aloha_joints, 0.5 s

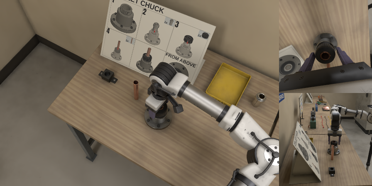R joints 21 97 -85 106 -81 93 3, 648 261 89, 0 -1 -100, -99 13 0, 71. Torso joints 579. Base. Camera 242 94 1040, 39 24 -89, 52 -86 -1
[0.362, 1.699, -1.481, 1.845, -1.418, 1.628, 0.058, 0.65, 0.579, 0.000, 0.000, 0.000]

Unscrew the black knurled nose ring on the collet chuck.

[0.364, 1.748, -1.523, 1.846, -1.383, 1.576, 1.131, 0.65, 0.581, 0.000, 0.000, 0.000]
